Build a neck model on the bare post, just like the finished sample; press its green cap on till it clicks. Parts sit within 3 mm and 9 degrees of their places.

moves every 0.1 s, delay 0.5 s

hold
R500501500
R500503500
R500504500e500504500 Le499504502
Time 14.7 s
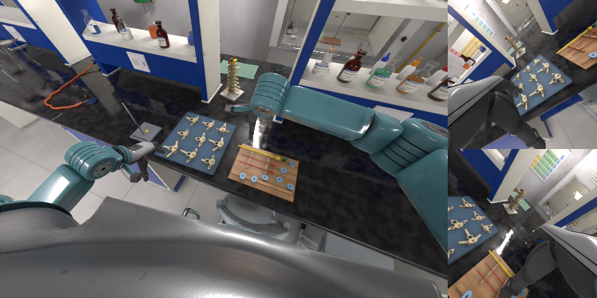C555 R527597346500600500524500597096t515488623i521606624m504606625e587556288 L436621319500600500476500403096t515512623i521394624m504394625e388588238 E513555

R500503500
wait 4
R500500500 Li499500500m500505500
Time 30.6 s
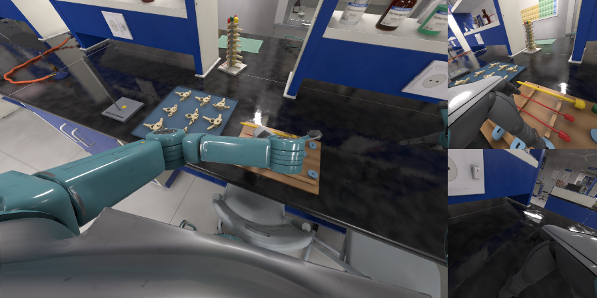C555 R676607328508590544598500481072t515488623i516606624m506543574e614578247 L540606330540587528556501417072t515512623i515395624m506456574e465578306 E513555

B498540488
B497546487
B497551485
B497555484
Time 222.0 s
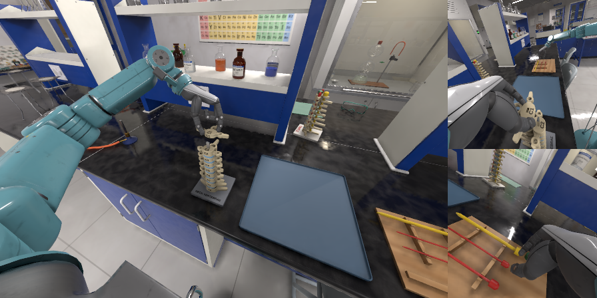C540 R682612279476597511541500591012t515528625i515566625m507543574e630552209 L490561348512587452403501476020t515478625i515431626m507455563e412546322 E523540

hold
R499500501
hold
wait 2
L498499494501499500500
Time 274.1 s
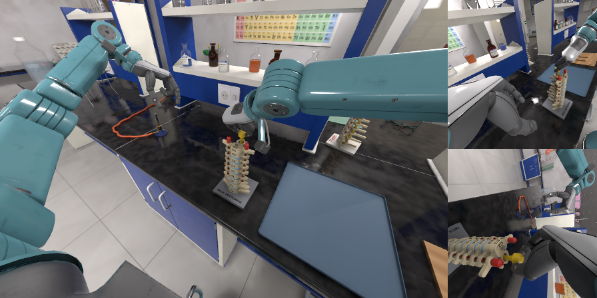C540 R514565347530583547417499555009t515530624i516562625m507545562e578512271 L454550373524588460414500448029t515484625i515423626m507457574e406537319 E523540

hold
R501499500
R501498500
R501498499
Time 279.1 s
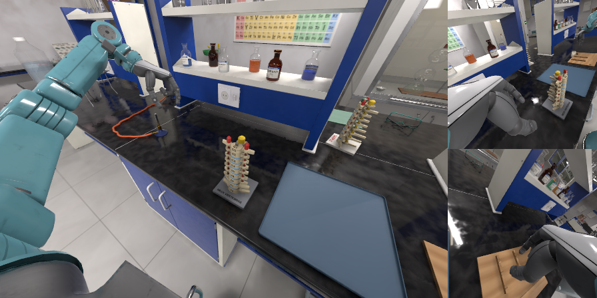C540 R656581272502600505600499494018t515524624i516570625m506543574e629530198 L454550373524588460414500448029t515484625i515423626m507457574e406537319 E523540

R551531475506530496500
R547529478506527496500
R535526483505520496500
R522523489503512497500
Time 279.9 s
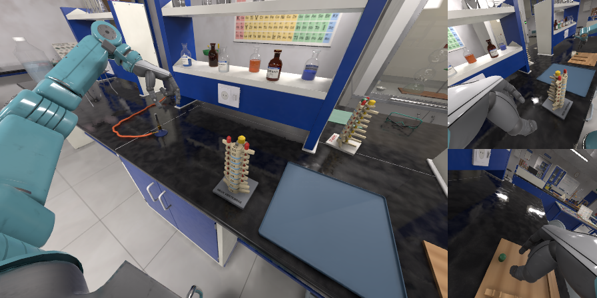C540 R698607251519597515562500421018t515524624i516570625m506543574e630539209 L454550373524588460414500448029t515484625i515423626m507457574e406537319 E523540

hold
R502505502
R505510504
R508516506
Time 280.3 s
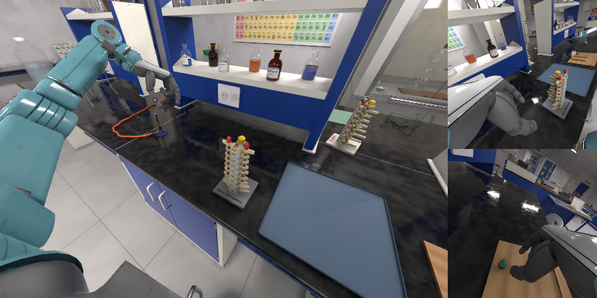C540 R700613249521597515557500418018t515524624i516570625m506543574e630542212 L454550373524588460414500448029t515484625i515423626m507457574e406537319 E523540

R509520508
R508519506
R505515504
R502511502
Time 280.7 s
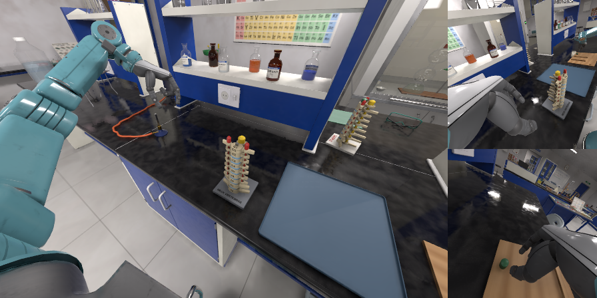C540 R702615250521597515558500418018t515524624i516570625m506543574e630543214 L454550373524588460414500448029t515484625i515423626m507457574e406537319 E523540

R501508500
R500505499
R500502500
hold
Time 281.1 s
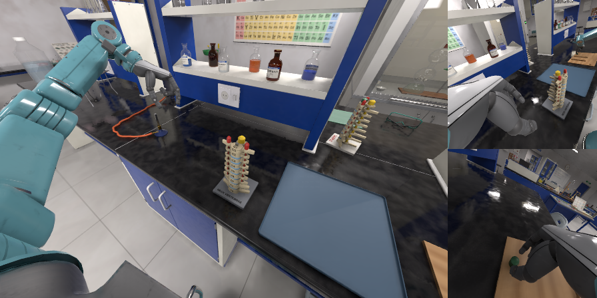C540 R705623253521597515558500418018t515524624i516570625m506543574e628549222 L454550373524588460414500448029t515484625i515423626m507457574e406537319 E523540

hold
R500500500t500502500i500498500
R500501500t500504500i500496500
hold
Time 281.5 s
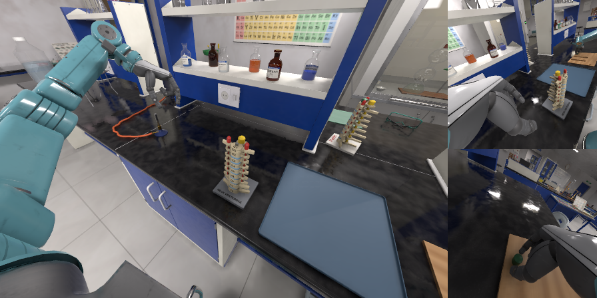C540 R705625253521597515558500418018t515524624i516570625m506543574e628551224 L454550373524588460414500448029t515484625i515423626m507457574e406537319 E523540

Rt500504500i500496500
Rt500503500i500496500
Rt500503500i500496500
Rt500503500i500496500
R500499500t500503500i500498500
R500490500t500502499i500497499
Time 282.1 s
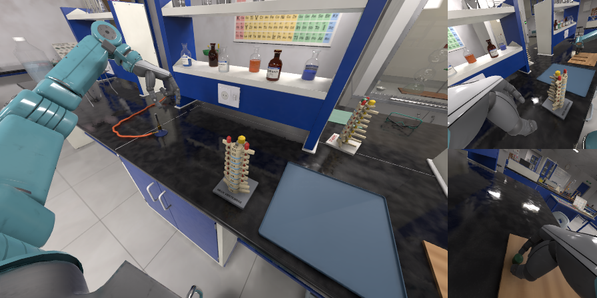C540 R705625253521597515558500418012t515528624i516566625m506543574e627551224 L454550373524588460414500448029t515484625i515423626m507457574e406537319 E523540

R499481500500499500500t500506498i501493498m500500498
R491475503500496501500t500509498i501490497m500500497
R481472508500492501500m500500497
R467471515500485500500t501510497i501490497m500500497
R456472521500480500500t501510497m500500497
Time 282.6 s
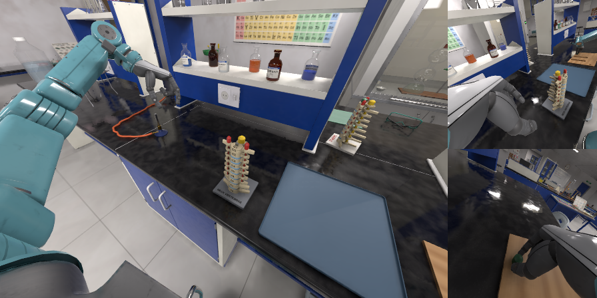C540 R705625253521597515558500418008t515530624i516563626m506543574e628550223 L454550373524588460414500448029t515484625i515423626m507457574e406537319 E523540

R448471525500477500500m500500497
R445470526500475501500m500500497
R444469525500474501500
R443470524500474501500m500500497
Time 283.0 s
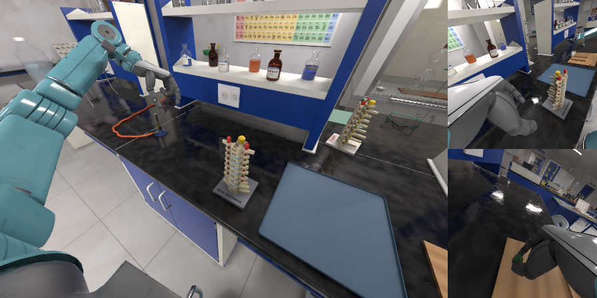C540 R699614255519597517565500424007t515531624i515562625m506544571e630541211 L454550373524588460414500448029t515484625i515423626m507457574e406537319 E523540

R443471525500475501500
R443472527500475501500m500500497e500493498
R442472528500474501500e500491503
R442471527500474501500e500488508 Le499499500
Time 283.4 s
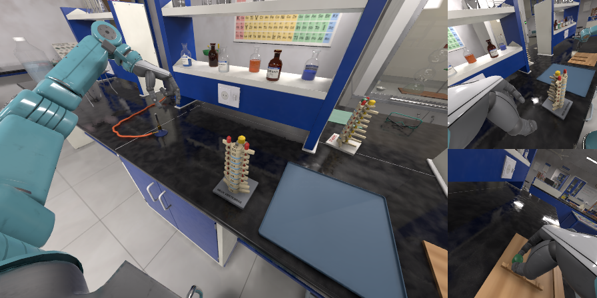C540 R677601266513597522587500450007t515531624i515562625m507544567e630538198 L454550373524588460414500448029t515484625i515423626m507457574e406537319 E523540

R442471527499474501500m500501499
R442470528499474501500
R442470527500474501500
R442470526500474501500
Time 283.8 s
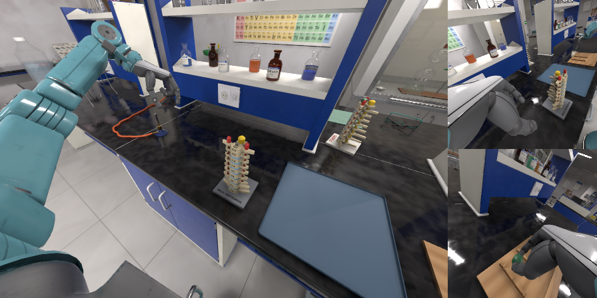C540 R652589277504596526599500485007t515531624i515562625m507544564e630536196 L454550373524588460414500448029t515484625i515423626m507457574e406537319 E523540

R443471527500474501500e495477526
R443473527500474501500
R441477527500474501500
R438481527500474501500
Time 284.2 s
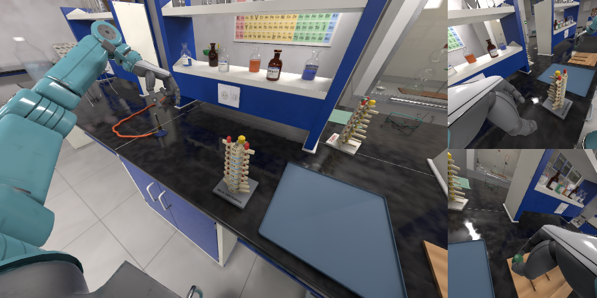C540 R627575289495597525597500523007t515531624i515562625m507545563e629530202 L454550373524588460414500448029t515484625i515423626m507457574e406536319 E523540

R438485528500474501500e487483537
R439488529500474501500e484483538
R438492530500474501500
R437496530500474501500
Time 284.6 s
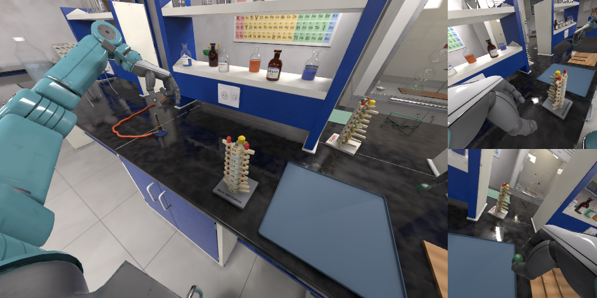C540 R603563300485597521582500557007t515531624i515562625m507545563e627521214 L454550373524588460414500448029t515484625i515423626m507457574e406537319 E523540

R437499530500475501500
R437499529501475501500e473497542
R437499530501474501500e469499542
R437499531501475501500e465504543
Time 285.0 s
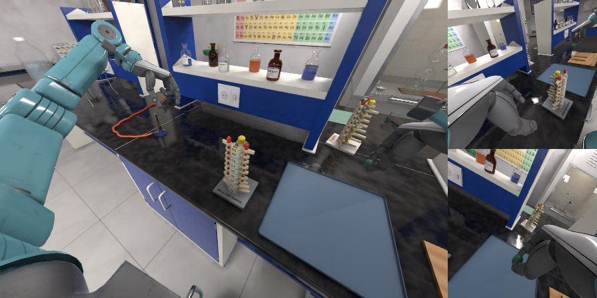C540 R576557312478597514554500584007t515531624i515562625m507545563e621514231 L454550373524588460414500448029t515484625i515423626m507457574e406537319 E523540

R437500531501475501500e460508543
R439500530501476501500
R448501525501480501500
R461503519501485501500
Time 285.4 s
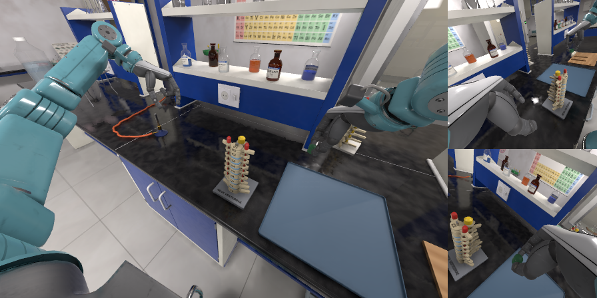C540 R549556324475597504520501598007t515531624i515562625m507545563e609513250 L454550373524588460414500448029t515484625i515423626m507457574e406537319 E523540

R478507512501492501500
R493511505500497500500
R500509501
R501505500
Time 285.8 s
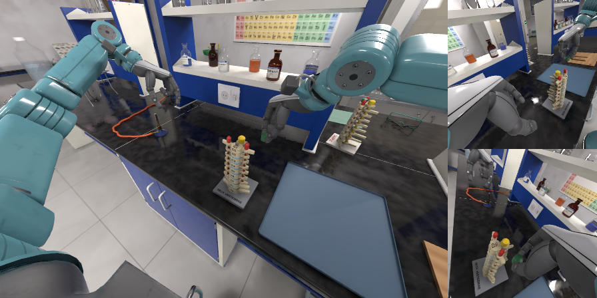C540 R523556336475597495484501599007t515531624i515562625m507545563e592517267 L454550373524588460414500448029t515484625i515423626m507457574e406536319 E523540

R500502500
hold
hold
R495503501501500501500
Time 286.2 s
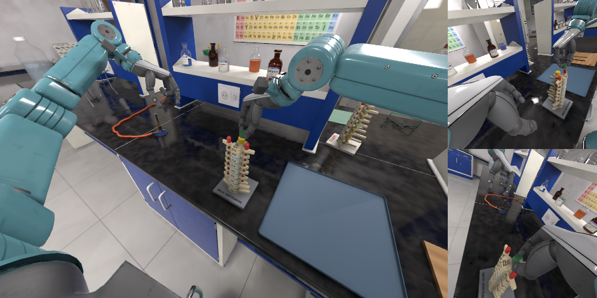C540 R515559340475597492473501596007t515531624i515562625m507545563e587520271 L454550373524588460414500448029t515484625i515423626m507457574e406537319 E523540

R491505501
R490505501501500501500
R493504501
R497506500e497497501
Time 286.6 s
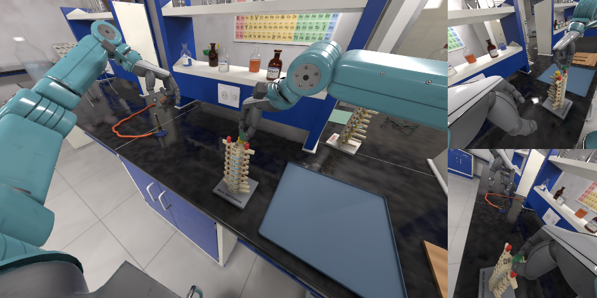C540 R515560340475597492473501596007t515531624i515562625m507545563e587521271 L454550373524588460414500448029t515484625i515423626m507457574e406537319 E523540

R499508500e500500500
R499507500
R500507500
R500504500
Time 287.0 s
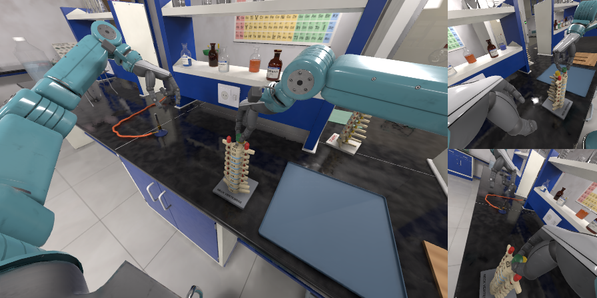C540 R512561341474596494473499596007t515531624i515562625m507545563e586522272 L454550373524588460414500448029t515484625i515423626m507457574e406537319 E523540

hold
R500500500
hold
R500501500t501512496i502488496
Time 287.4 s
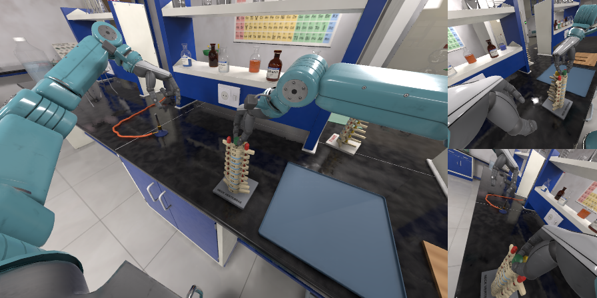C540 R511565341474596494473499596007t515531624i515562625m507545563e586523272 L454550373524588460414500448029t515484625i515423626m507457574e406537319 E523540

R500503500t502520493i504480493m500500501
R500504499501500501500t502524491i504476490
R500505499
R500505500t503524491m500500499
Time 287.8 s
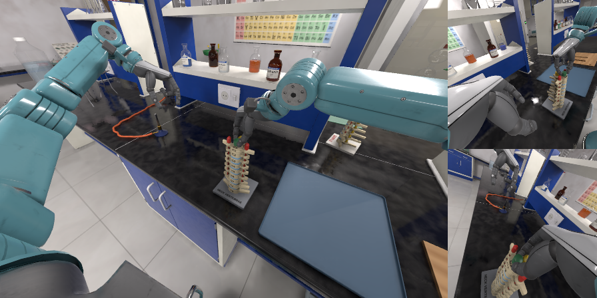C540 R511566341474596494473499596007t515531624i515562625m507545563e586523272 L454550373524588460414500448029t515484625i515423626m507457574e406537319 E523540

R500506500t504524491
R500507500t505524491
hold
hold
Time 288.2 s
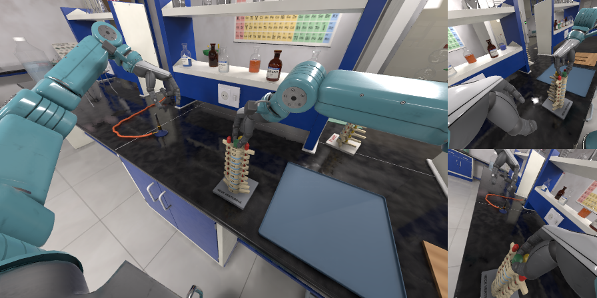C540 R511567341473596495473497596006t514532623i519561625m507545564e586524272 L454550373524588460414500448029t515484625i515423626m507457574e406537319 E523540

R499506500
hold
R499504500t506521493i499479491
R499502500t507516495i499483494
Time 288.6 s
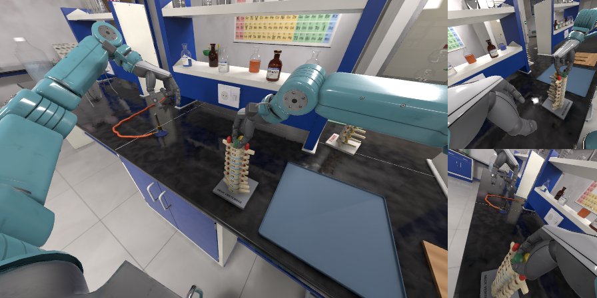C540 R511567341473596495473497596005t514532623i520561625m507545563e587524272 L454550373524588460414500448029t515484625i515423626m507457574e406537319 E523540

R500500500t507512497i500487496
R500498500t506510497i501490497
R499497500t504509498i500491497
R499496500t504508498i501493498
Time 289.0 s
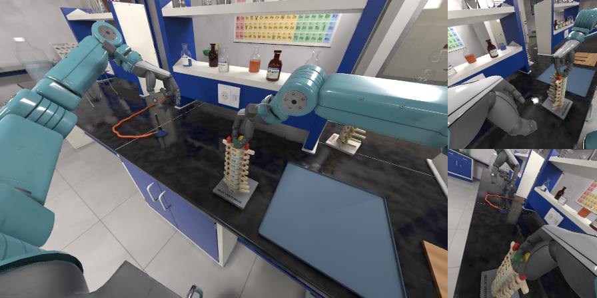C540 R511567341473596495473497596005t513533623i518561625m507545563e587524272 L454550373524588460414500448029t515484625i515423626m507457574e406537319 E523540

R499496500t503507498
Rt503507498i501494498
Rt502506499m500500501
Ri500495499
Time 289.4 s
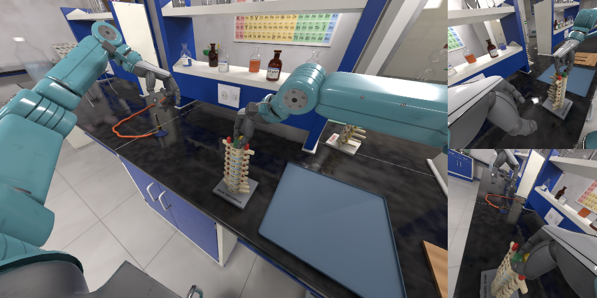C540 R511567341473596494473498596007t516531624i515562625m507545562e587524272 L454550373524588460414500448029t515484625i515423626m507457574e406537319 E523540

Rm500500502
Rt501504499i500497499m500500501
Rt500501499i500499499
R500498500t500499500i500500499m500500499
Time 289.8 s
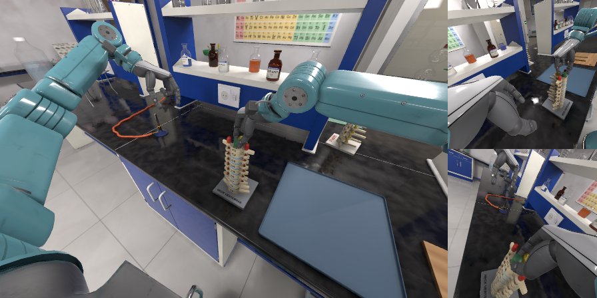C540 R511566341473596495473498596008t516531624i515562625m507545563e586524272 L454550373524588460414500448029t515484625i515423626m507457574e406537319 E523540

Rt500499500i500501500
R500498500t500498500i500502500
R501493500t500497500i500503500
R502485499t500495500i500505500m500500502
R505477496m500499505
R511474490i500503500m500500506
